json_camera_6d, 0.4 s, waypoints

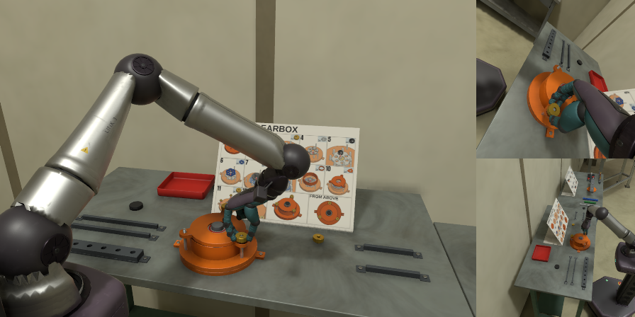R 8 186 899, 1 93 36, -89 -16 43, 19, tips 10 29 124, 26 62 125, 6 65 125, -10 43 56, -22 42 51. Base. Camera 586, -1 -93 -36
{"arm": {"position": [0.008, 0.186, 0.899], "rotation": [-0.458, 0.329, -0.825, -0.889, -0.157, 0.431], "gripper": 0.019, "thumb": [0.010, 0.029, 0.124], "index": [0.026, 0.062, 0.125], "middle": [0.006, 0.065, 0.125], "ring": [-0.010, 0.043, 0.056], "little": [-0.022, 0.042, 0.051]}, "base": [0.000, 0.000, 0.000]}

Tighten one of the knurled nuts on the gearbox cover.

{"arm": {"position": [0.008, 0.185, 0.900], "rotation": [-0.561, 0.309, -0.768, -0.827, -0.189, 0.529], "gripper": 0.004, "thumb": [0.023, 0.064, 0.109], "index": [0.021, 0.046, 0.119], "middle": [0.006, 0.049, 0.118], "ring": [-0.010, 0.043, 0.056], "little": [-0.022, 0.042, 0.051]}, "base": [0.000, 0.000, 0.000]}
